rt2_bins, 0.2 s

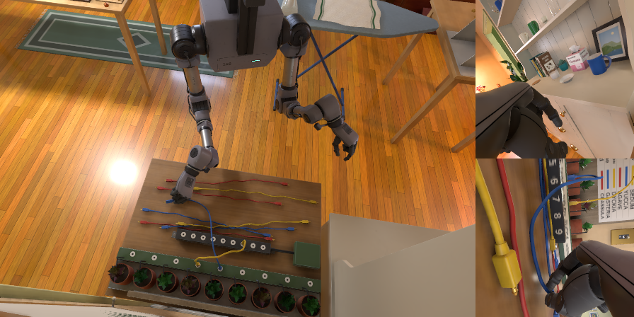R 494 -368 20, 10 -73 -67, 98 -3 17, 0, tips 14 39 124, 21 55 125, 5 44 68, -12 41 60, -27 39 54. L 496 341 179, 32 6 -94, -75 -60 -29, 10, tips 15 -28 124, 22 -64 125, 5 -43 74, -11 -40 66, -27 -38 59. Base. Camera 955 -227 1158, -47 13 -87, 20 98 3

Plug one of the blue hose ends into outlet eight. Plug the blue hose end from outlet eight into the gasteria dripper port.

0 128 128 128 128 128 128 229 128 120 128 129 136 128 128 128 131 128 128 131 128 128 130 128 128 128 128 128 128 227 128 128 128 128 128 128 128 128 128 128 128 128 128 128 128 128 128 128
